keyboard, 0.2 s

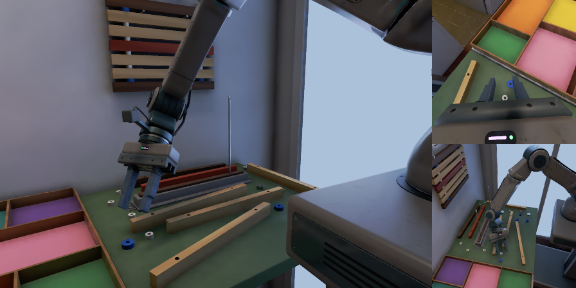R -159 226 509, -22 79 -58, -93 1 36, 38. Base. Camera 315, 0 21 98, 100 1 0

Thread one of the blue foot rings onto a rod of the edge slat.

> a12 f19 w1 k3 e4 j1
